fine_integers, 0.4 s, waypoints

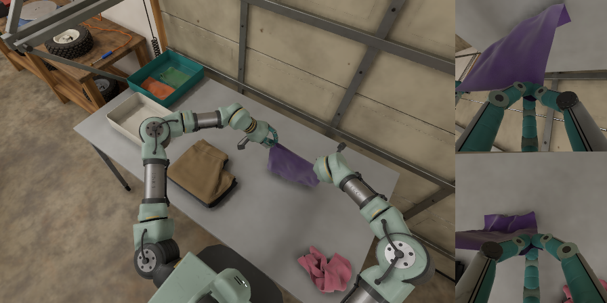R 650 -32 1109, 52 10 -85, -37 -87 -32, 0, tips 0 -10 148, 8 4 149, -4 4 148. L 646 194 1109, 46 -47 -75, 3 86 -51, 0, tips 0 6 148, 6 1 148, -7 -7 149. Base. Camera 41 -38 1959, 44 34 -83, 60 -80 0
65004,-3200,110924,-27436,6727,-7284,38,0,-967,14799,803,443,14853,-446,361,14849,64615,19448,110853,-1378,25687,-7173,0,0,628,14779,642,75,14759,-652,-712,14945,0,0,0

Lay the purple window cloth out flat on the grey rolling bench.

64520,-3291,110503,-27458,6722,-7242,0,0,296,14124,-811,-408,13865,1084,-606,13871,64268,19372,110587,-1364,25701,-7169,203,0,-507,14184,-920,549,13892,964,523,13919,-5,-7,0
